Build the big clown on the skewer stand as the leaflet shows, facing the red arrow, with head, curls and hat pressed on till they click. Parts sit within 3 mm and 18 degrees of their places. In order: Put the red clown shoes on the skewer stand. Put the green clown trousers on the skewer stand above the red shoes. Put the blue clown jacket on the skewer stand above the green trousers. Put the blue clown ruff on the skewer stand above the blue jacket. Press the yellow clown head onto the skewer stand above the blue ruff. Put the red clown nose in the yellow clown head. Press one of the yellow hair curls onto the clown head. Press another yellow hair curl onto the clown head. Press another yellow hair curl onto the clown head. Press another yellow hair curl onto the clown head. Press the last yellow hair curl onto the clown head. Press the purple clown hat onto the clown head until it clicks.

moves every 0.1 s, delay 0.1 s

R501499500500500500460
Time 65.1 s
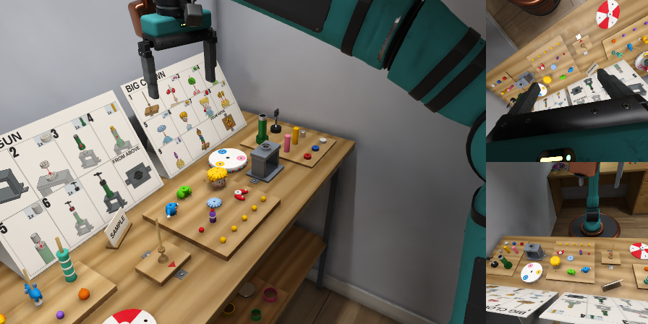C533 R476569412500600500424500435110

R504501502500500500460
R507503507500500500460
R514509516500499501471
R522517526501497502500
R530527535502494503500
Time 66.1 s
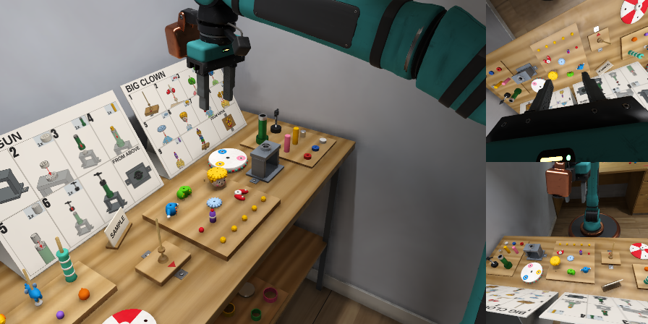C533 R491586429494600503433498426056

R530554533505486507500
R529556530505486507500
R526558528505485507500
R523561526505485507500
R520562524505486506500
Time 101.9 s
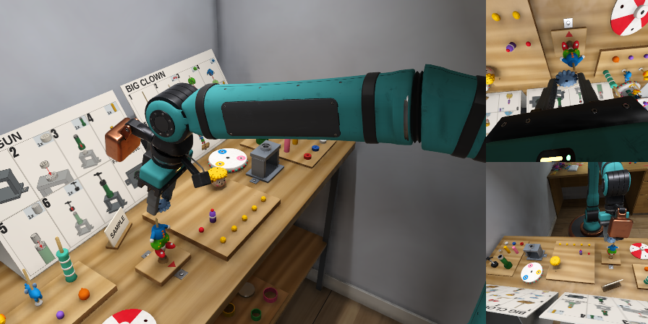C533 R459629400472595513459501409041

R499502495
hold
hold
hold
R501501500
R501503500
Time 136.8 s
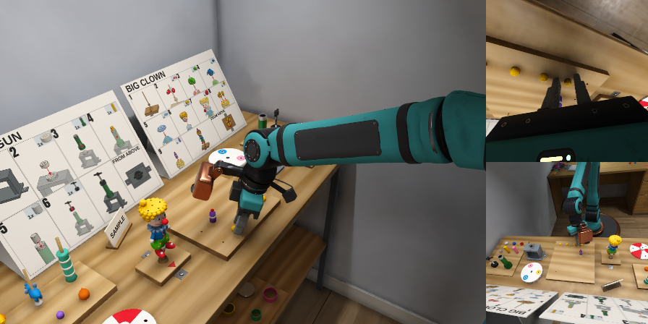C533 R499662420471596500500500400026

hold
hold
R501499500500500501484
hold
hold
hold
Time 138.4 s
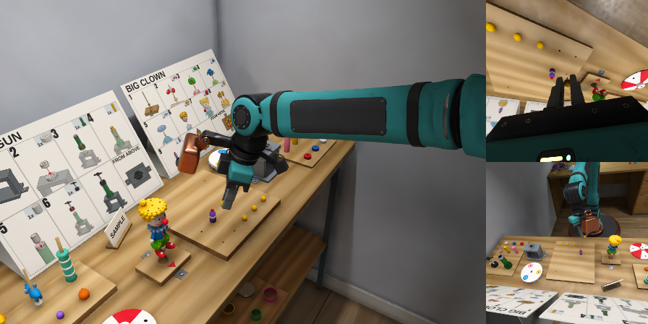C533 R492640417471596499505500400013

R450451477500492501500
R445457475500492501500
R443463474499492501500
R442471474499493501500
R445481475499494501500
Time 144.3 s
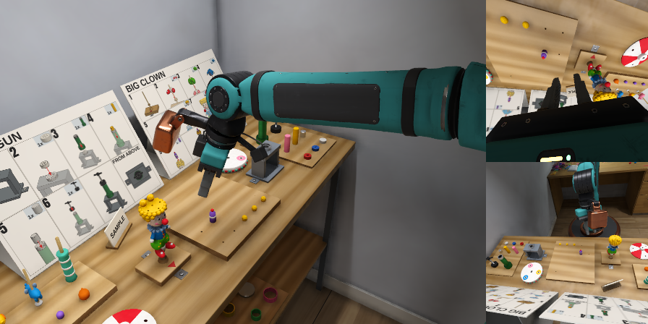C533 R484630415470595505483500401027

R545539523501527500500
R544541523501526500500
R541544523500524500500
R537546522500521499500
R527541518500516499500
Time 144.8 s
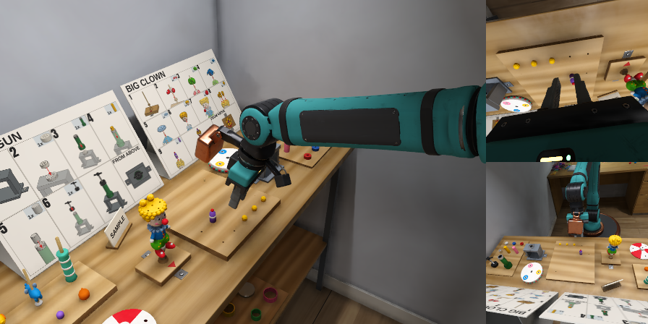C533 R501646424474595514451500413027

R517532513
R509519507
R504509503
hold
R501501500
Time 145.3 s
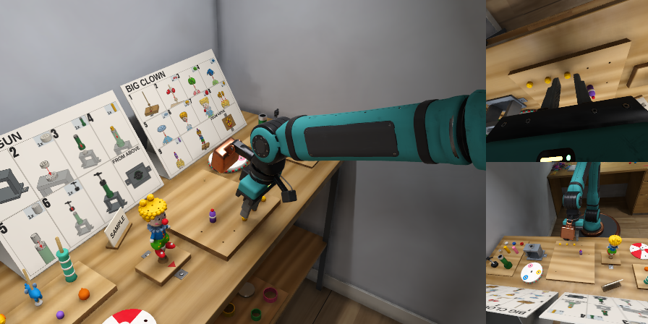C533 R506656428476596517442500419027

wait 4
R500499499
hold
hold
R499504499
R498508500
R497513500
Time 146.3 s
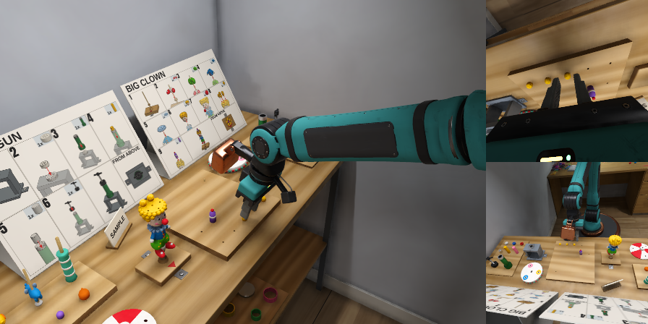C533 R506657428476596517442500419027

R497514501
R498513501
R498510501
R499506501
hold
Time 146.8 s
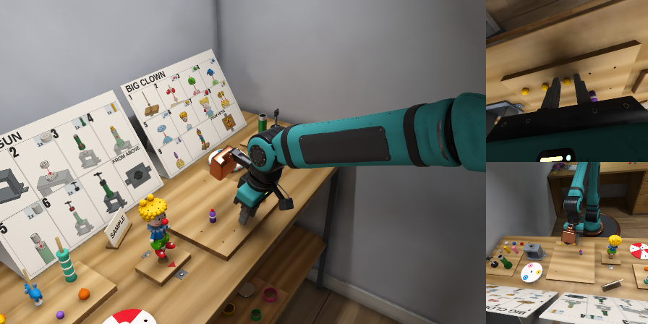C533 R505662429476596517442500419027

R500500500
hold
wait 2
R501499500501500500493
hold
hold
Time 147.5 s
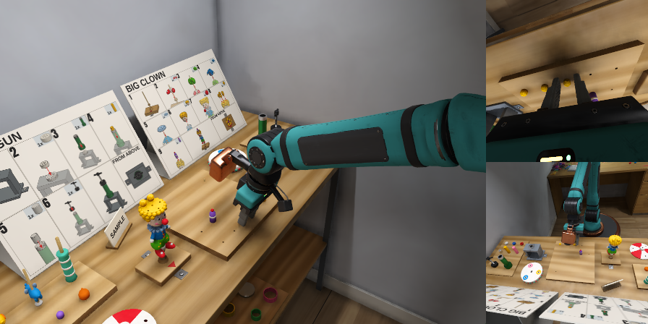C533 R504663429476596517442500419025

hold
R501499500500500500490
hold
hold
hold
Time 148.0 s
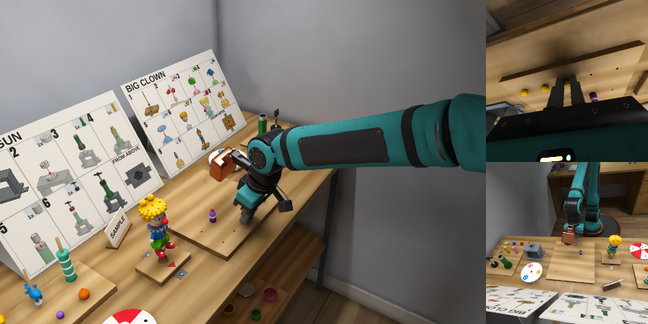C533 R505663429476596518442501419013

R500497499
R500492499
R500484498
R495471495
R489459491500499500500
R478450484500497500500
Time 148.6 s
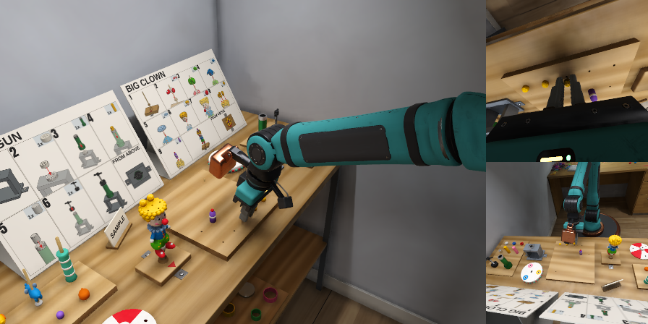C533 R504659429476596518441501419013

R468447477500494500500
R460447472499493501500
R455449468499492501500
R452451466499492501500
R450454464499492500500
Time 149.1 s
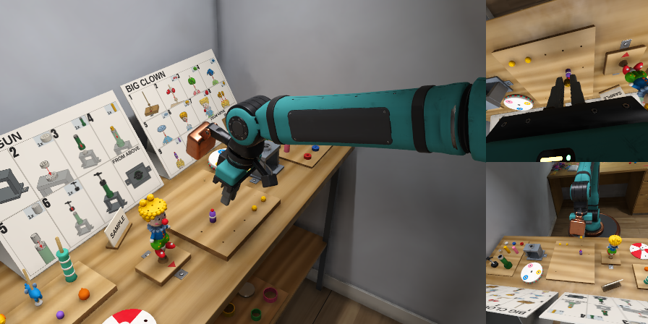C533 R492640421475595516447501415013

R449456463499492500500
R448459463500492501500
R449465464500492501500
R452473466500494501500
R462486473
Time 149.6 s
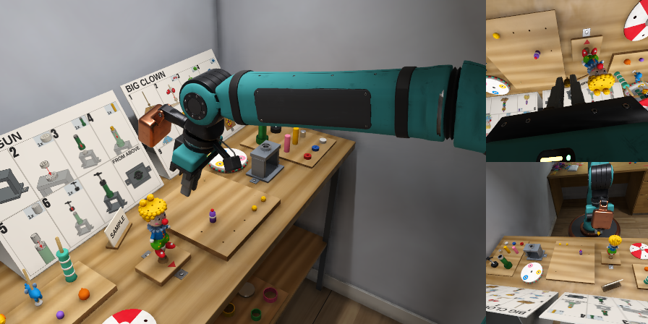C533 R472623407474595514456501410013

R475496481499498501500
R487502489
R495502495
hold
hold
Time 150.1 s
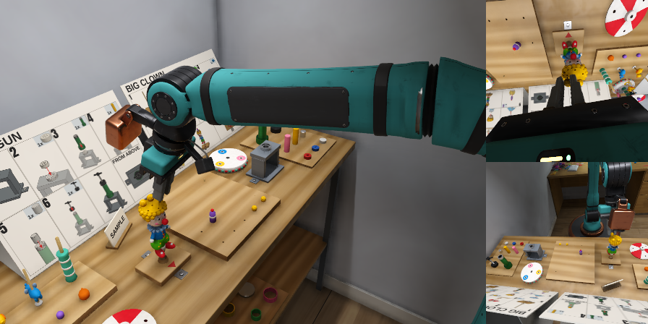C533 R462621400473595512459500409013

hold
R501500500
R501502500501500499500
R501504500
R501506500
R501507500
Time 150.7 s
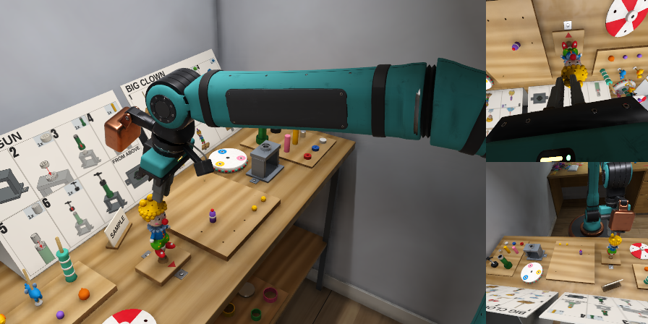C533 R461622400473596513459501409013

R501508500
R501508500
R501507500
hold
hold
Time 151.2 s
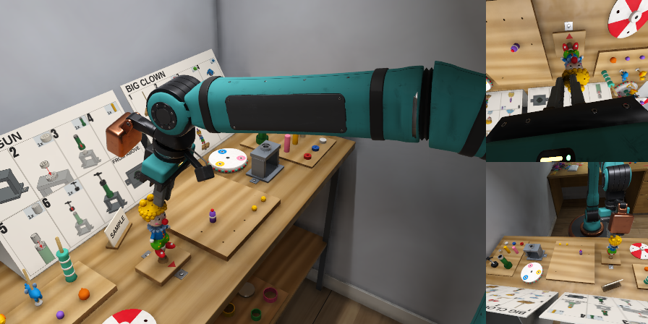C533 R462625400473595513459501409014

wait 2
R501500499499500500509
R501499499
R501498499
R501497499500499500509
R501496499
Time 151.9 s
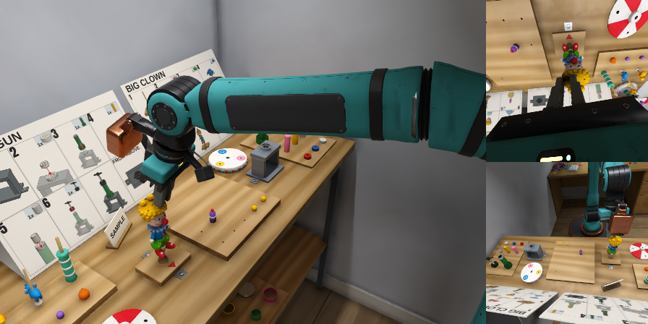C533 R462625400473596512459501409014

R501495499500500500509
R501495499500500501509
R501496499500500501509
hold
R501498500500500500509
hold
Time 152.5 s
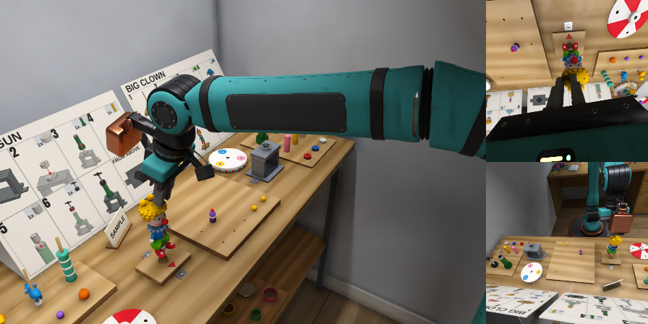C533 R462625400473595513460501408014

hold
R501498499500500500514
R501498499500500501505
hold
hold
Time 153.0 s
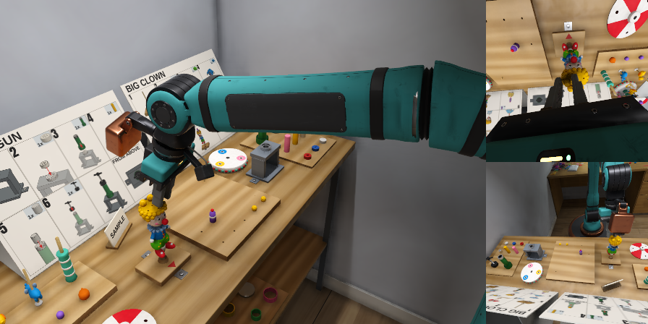C533 R461624400473596512460501408019

R501498500500500500500
R502492499
R505486499
R512481501
R521482505
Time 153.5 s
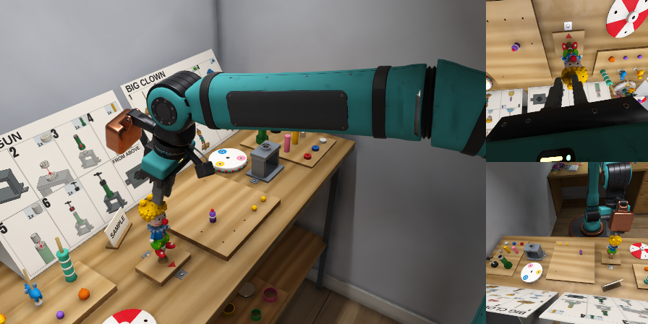C533 R462622400473596512460501409019

R533491515500502500500
R544504525500504500507
R552516533500506500500
R555524537500507500500
R555531539500508500500
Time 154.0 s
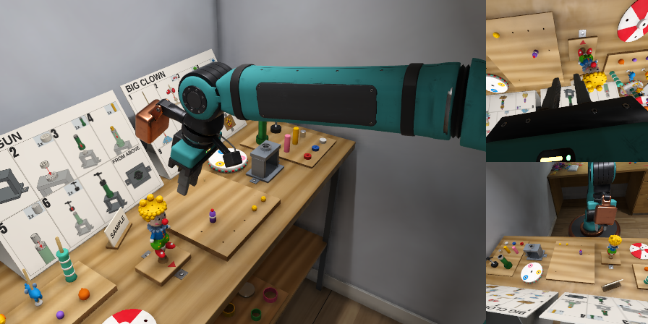C533 R476622407473595513456500410026

R554534539501508500500
R552538540501508500500
R551540539501508500500
R550542539501508500500
R548543538501508500500
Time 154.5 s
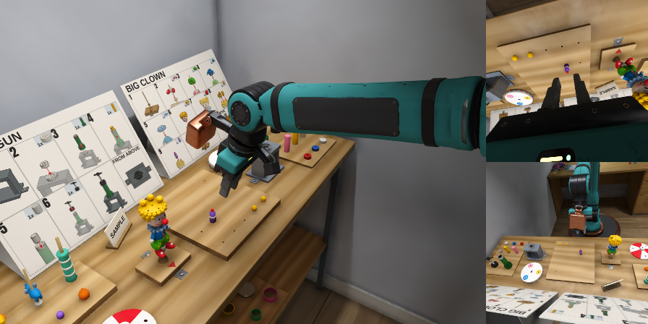C533 R496636423474595516447500415026

R543545537500507499500
R538545534500506499500
R527539526
R517530518
R508518509501501500500
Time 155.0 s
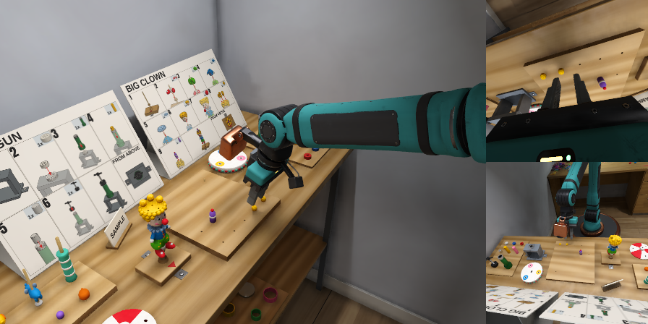C533 R511653436476595518440500420026

hold
R502503501
hold
hold
hold
R500503500
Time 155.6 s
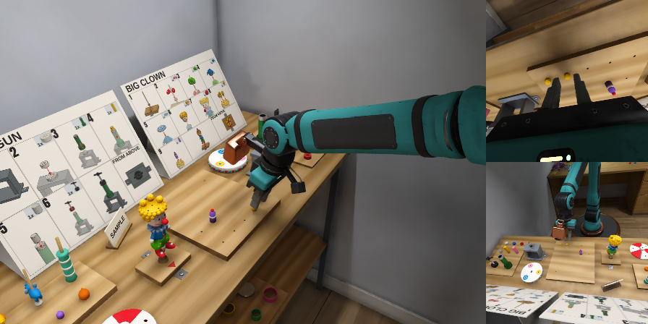C533 R512657438476595518440500420026

R499508500
R498513501
R497514502
R497513502
R498510501
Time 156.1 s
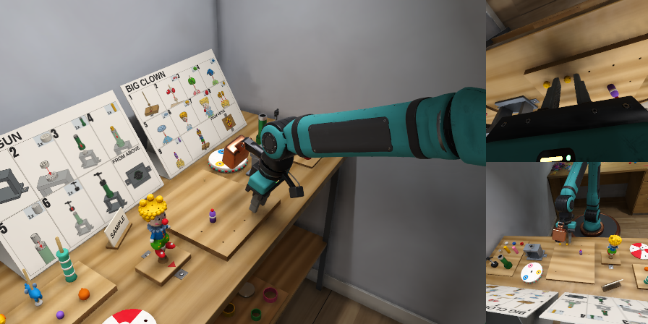C533 R511661439476595518440500420026

R499506500
hold
hold
hold
R500499500500501500484
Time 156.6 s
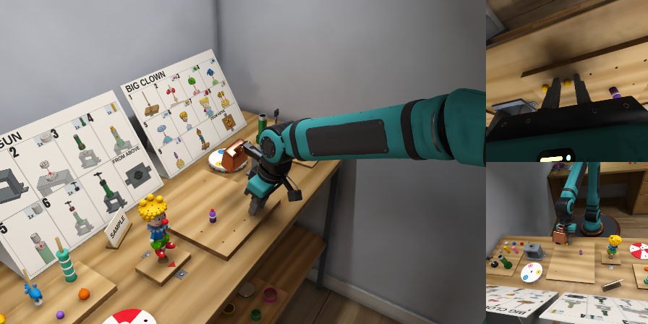C533 R511663439476595518440500420026

hold
hold
hold
R501498499500500500497
R501492499500500500497
R500484499500499500497
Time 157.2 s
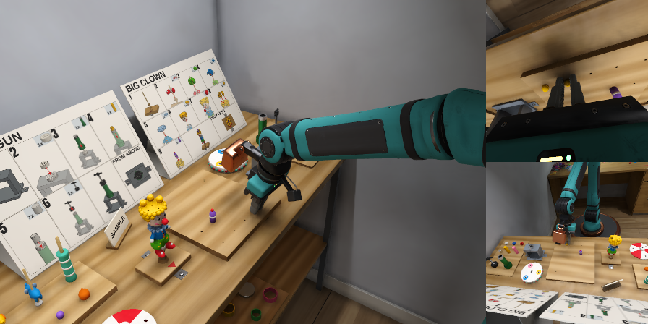C533 R511663439476595518439500421013

R497468497500499500506
R493455493
R485444486500498500500
R477439479500497500500
R469440472500495500500
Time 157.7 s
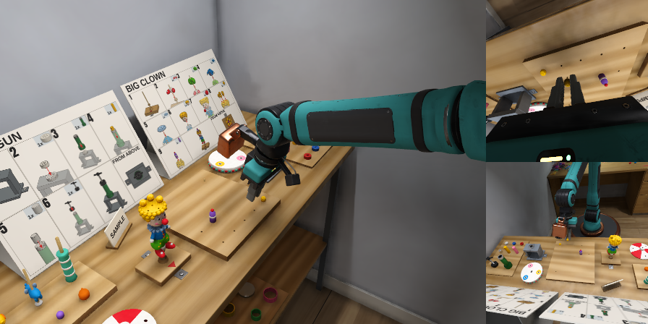C533 R508649436476595518440500420013

R462443467500494500500
R458448463500494500500
R455451460500494501500
R452456458499494501500
R450460456499494501500
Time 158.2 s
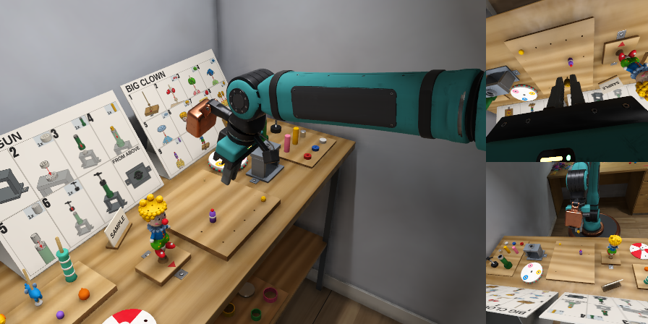C533 R491626422475595517447501415013

R448465454499494501500
R447469453499494501500
R445475452500494501500
R445482451500494500500
R448495454499495500500
